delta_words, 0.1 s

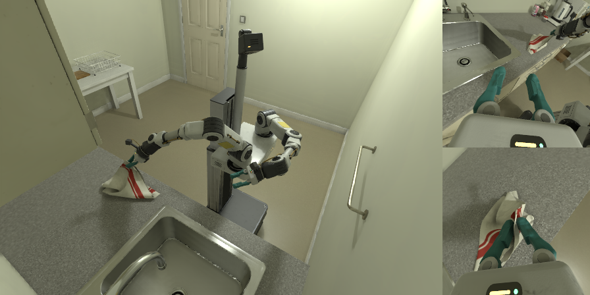R -437 813 797, -75 61 -24, -31 -1 95, 3. L 82 724 628, -93 35 -13, -16 -4 99, 36. Camera 1837, 2 65 76, 100 -3 0

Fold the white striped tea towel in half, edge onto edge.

R right 13 down 4 away 23 tipaway 0 open 1 L right 0 tipaway 0
